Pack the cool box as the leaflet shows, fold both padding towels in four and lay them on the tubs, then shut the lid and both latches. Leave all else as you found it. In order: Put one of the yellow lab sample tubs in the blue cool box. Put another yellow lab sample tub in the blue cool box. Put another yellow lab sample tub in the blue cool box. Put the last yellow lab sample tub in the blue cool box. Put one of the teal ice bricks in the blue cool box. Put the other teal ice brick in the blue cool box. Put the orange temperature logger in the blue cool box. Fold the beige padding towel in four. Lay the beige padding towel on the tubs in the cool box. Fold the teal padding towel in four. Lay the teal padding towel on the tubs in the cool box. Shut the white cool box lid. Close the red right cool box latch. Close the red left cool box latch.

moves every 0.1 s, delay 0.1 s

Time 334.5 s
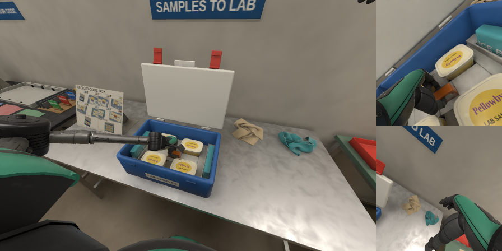C541 R596491338500600500534500594096t515488623i521606624m504606625r487607622l472604602e602498252 L479639355501600500470500405010t515471624i515438625m506455563r490457556l478458551e400553302 E520540

L500503499
L500503499
L500502499
L500502499
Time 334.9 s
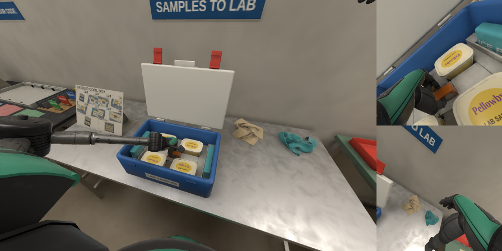C541 R596491338500600500534500594096t515488623i521606624m504606625r487607622l472604602e602498253 L479640356501600500470500405010t515471624i515438625m506455563r490457556l478458551e401553302 E520540

L500500500
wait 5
Lt501489497i502510497
Lt500498500i500502500
L500500499t500501500i500499500
Lt500502500i500499500
Lt500502500i500498500
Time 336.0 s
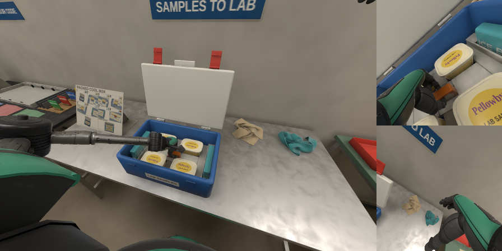C541 R596491338500600500534500594096t515488623i521606624m504606625r487607622l472604602e602498252 L479640356501600500470500405012t515472625i515436626m506455563r490457556l478458551e401553302 E520540

Lt500502500i500498500
Lt500506500i500492500m500501503r500502502l500501502
Lt500505500m500503504r500501504
Li500495500m500502507r500502507l501502505
